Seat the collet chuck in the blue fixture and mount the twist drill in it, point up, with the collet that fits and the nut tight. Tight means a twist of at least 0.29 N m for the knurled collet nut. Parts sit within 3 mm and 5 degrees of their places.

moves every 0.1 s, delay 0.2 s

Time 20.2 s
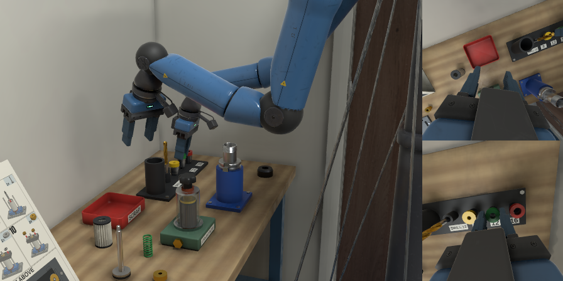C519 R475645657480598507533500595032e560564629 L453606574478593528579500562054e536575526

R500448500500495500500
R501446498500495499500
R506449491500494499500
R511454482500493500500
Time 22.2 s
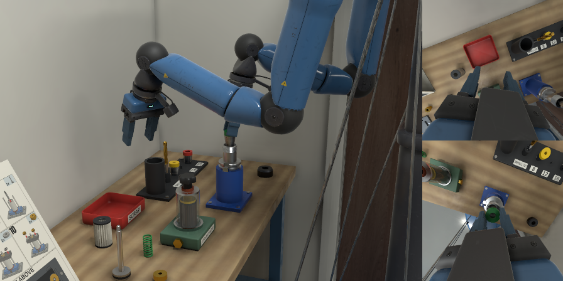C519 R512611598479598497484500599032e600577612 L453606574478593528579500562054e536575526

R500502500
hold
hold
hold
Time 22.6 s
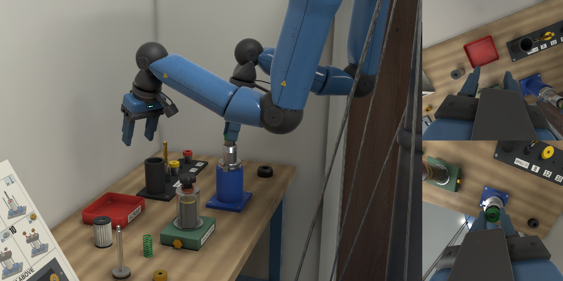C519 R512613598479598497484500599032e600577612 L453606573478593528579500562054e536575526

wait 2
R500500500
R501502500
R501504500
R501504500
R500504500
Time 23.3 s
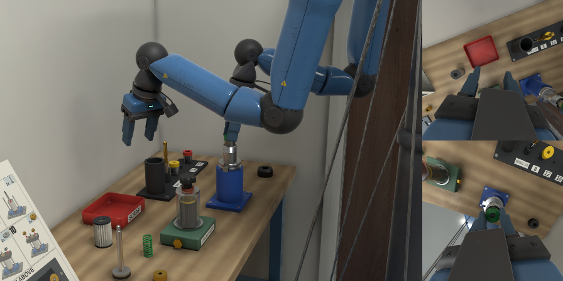C519 R512614598479598497484500599032e601577612 L453606573478593528579500562054e536575526

R500504500
R500504500
R501504500
R501504500
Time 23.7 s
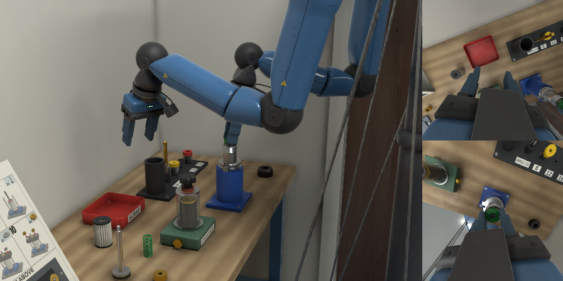C519 R512616598479598497484500599032e601577613 L453606574478593528579500562054e536575526

hold
hold
hold
R500501500500500499534
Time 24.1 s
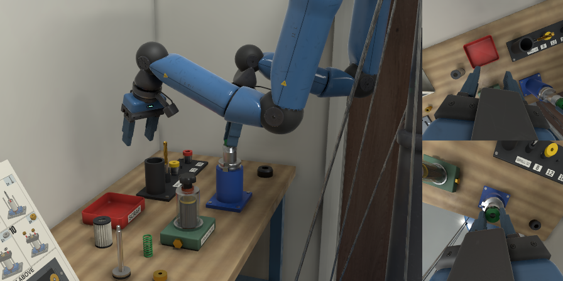C519 R512617598479598497484500599032e602577613 L453606574478593528579500562054e536575526

hold
hold
hold
R500500500
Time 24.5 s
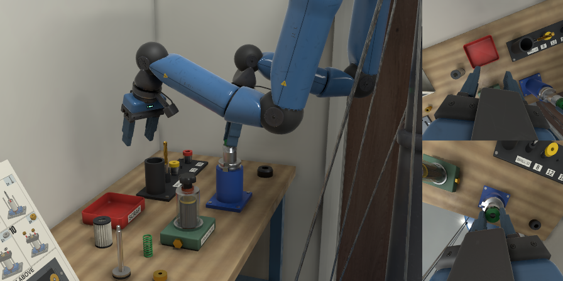C519 R512617598480598497484500599039e601577613 L453606573478593528579500562054e536575526

R500498500
R501491501
R502484503500499500500
R508482513500498498500
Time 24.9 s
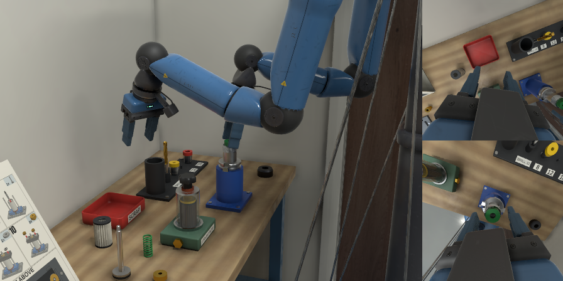C519 R512616598480598497484500599066e601577613 L453606574478593528579500562054e536575526

R514485524500498497500
R520491534501498496500
R524497541501498496500
R525500543501498496500
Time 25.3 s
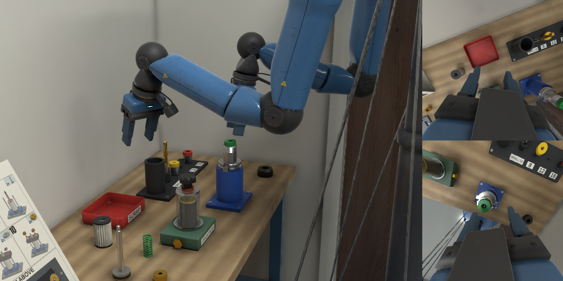C519 R518609608483599497481500598066e604577613 L453606573478593528579500562054e536575526

R526502544502498496500
R525503544502498495500
R525506543502498495500
R524512541502497495500
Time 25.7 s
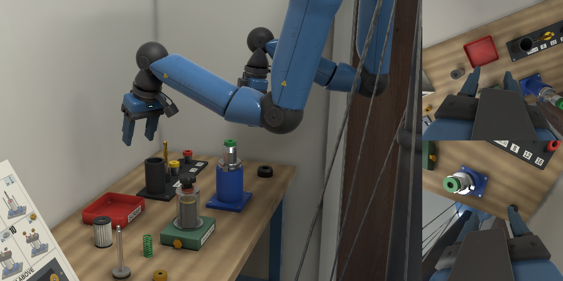C519 R530610627489599497478500597066e610577612 L453606574478593528579500562054e536575526

R523520539502497495500
R519530533502498495500
R515539526502499496500
R509545516501499498500
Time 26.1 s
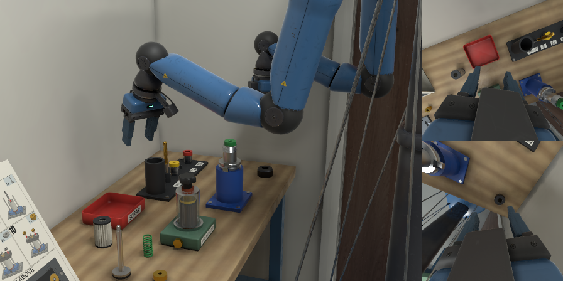C519 R539619643497600498474501597066e612577610 L453606573478593528579500562054e536575526

R505547507501499499500
R502542502502499499500
R501534501
R500523500
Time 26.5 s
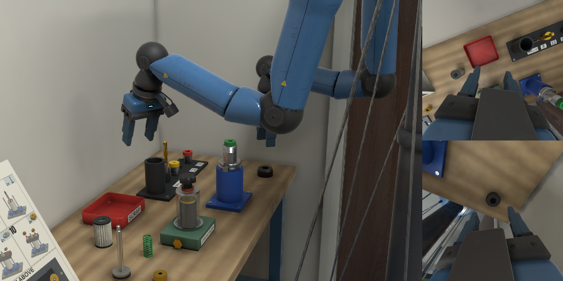C519 R542638648499600499472500596066e612577609 L453606574478593528579500562054e536575526

R500514500500500500500
R500508500
R500505500
hold
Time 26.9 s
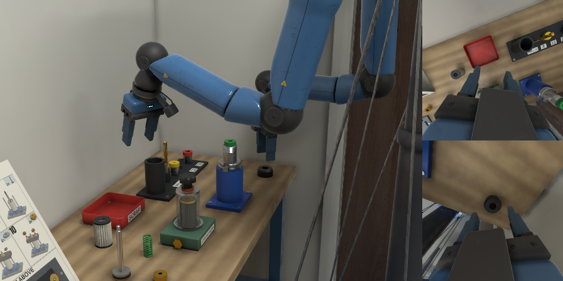C519 R542646648500600500472500596066e612577609 L453606574478593528579500562054e536575526

hold
hold
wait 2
R500508500500500499500
R500517500
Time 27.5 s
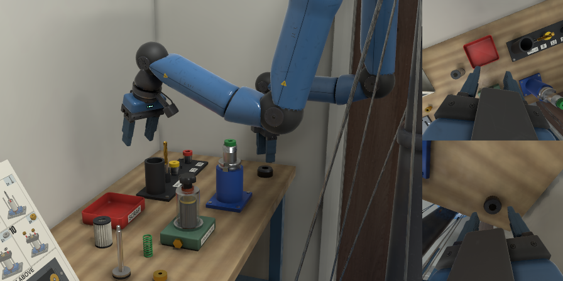C519 R542646648500600500472500596066e612577609 L453606574478593528579500562054e536575526

R500521500
R500522500
R500517500
R500511500
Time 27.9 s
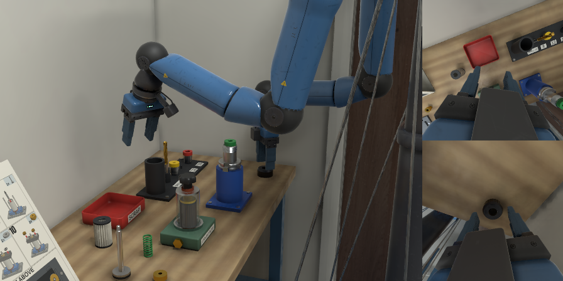C519 R542655648501600500472500596066e610577610 L453606574478593528579500562054e536575526

R500507500
R500504500
hold
hold
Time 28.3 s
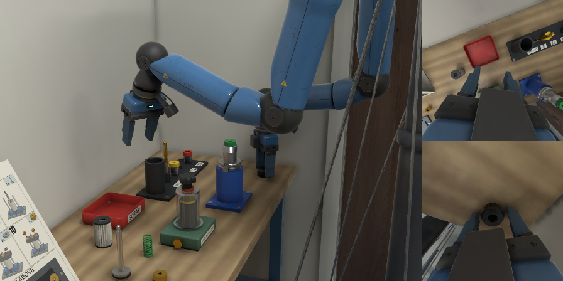C519 R542659648501600500472500596066e609577611 L453606574478593528579500562054e536575526

hold
R500500500500500500460
R500500500500500500460
R500500500500500500460
hold
R500499500500500500460
R500499500500500500460
R500499500500500500490
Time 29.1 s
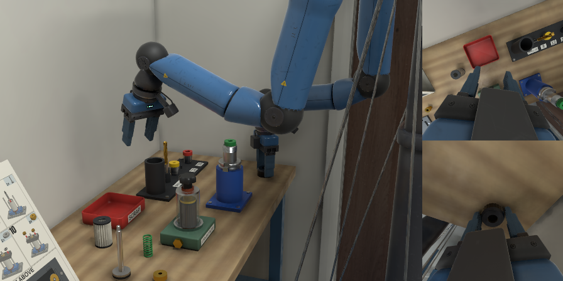C519 R542659648501600500472500596050e609577611 L453606574478593528579500562054e536575526

R500499500500500500490
R500494500500500500490
R500485500
R501473500500497500500
R501460499500493500500
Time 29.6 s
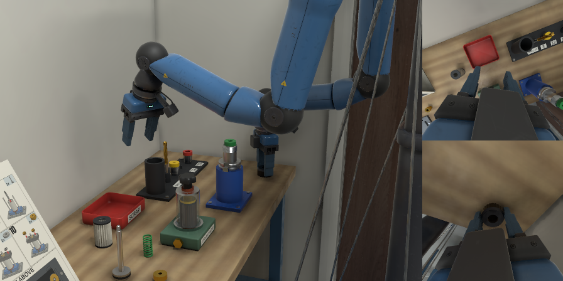C519 R542657648501600500472500596049e610577611 L453606574478593528579500562054e536575526

R500453499500490500500
R500450500500488500500
R499450498500486500500
R497450495500485500500
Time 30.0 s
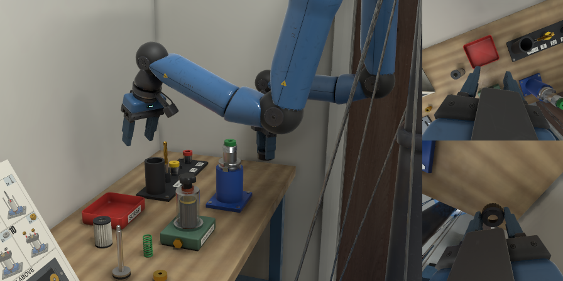C519 R542639648500600500461500592049e612577609 L453606574478593528579500562054e536575526

R494457491500485500500
R492469488500487499500
R491479485499487499500
R490484484499485500500
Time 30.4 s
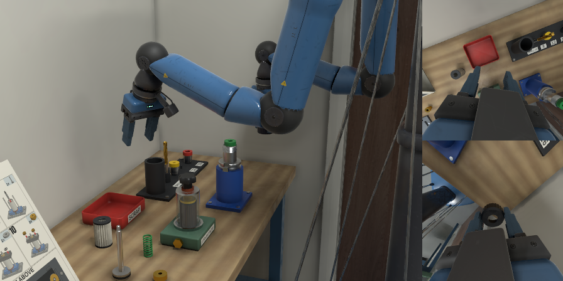C519 R541619645500600501442499581049e611577611 L453606574478593528579500562054e536575526

R489488482500484501500
R488490479500483502500
R486492475500482502500
R484494472500482502500
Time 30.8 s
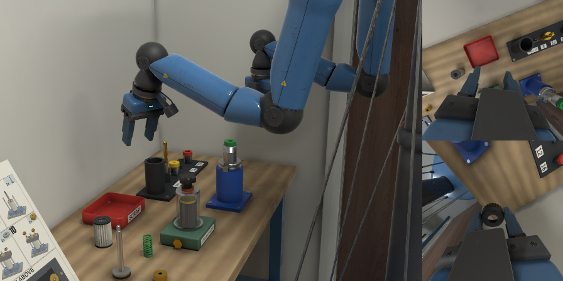C519 R536613637499600500425499566049e608577612 L453606574478593528579500562054e536575526

R483497471500482501500
R483499471500482501500
R482499470500483501500
R482499470499483500500
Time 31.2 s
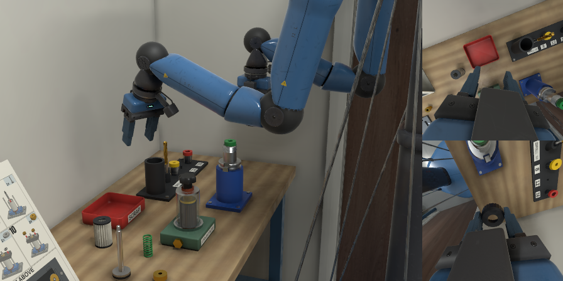C519 R529611625497600501410497542049e605577613 L453606573478593528579500562054e536575526

R483499470499482500500
R484499471500482500500
R484500471500483499500
R484500472500484499500
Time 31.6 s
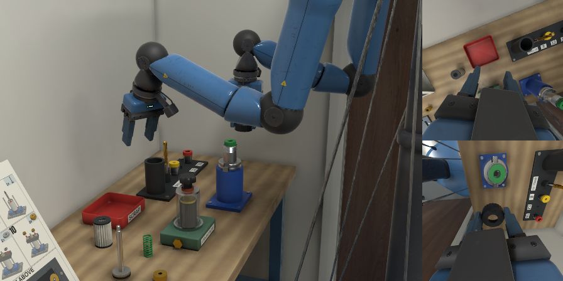C519 R521611612497600500401497516049e597577613 L453606574478593528579500562054e536575526

R486501475500486499500
R489503480500487499500
R493504487499490499500
R497505494499493499500
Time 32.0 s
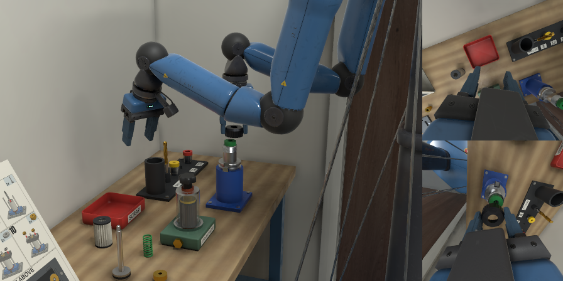C519 R514612600499600500400499493049e589576611 L453606573478593528579500562054e536575526

R499504498500496500500
R500504499500498500500
R500503500500499500500
hold
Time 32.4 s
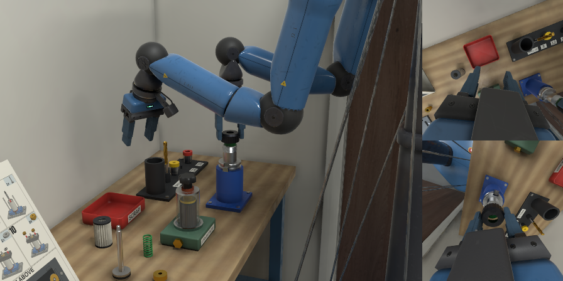C519 R512614598500600500401500483049e588576610 L453606574478593528579500562054e536575526

hold
hold
R501499500
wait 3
R500500500
